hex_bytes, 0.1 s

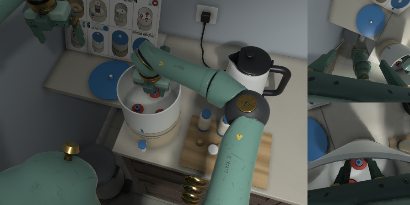R -41 767 491, 4 99 13, 96 0 -29, 39. L -299 566 549, 0 100 0, 99 0 -14, 110. Camera 919, -5 86 50, 100 6 0

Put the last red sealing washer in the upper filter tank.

7FF7FB80E800800800B0C800800800800800800000
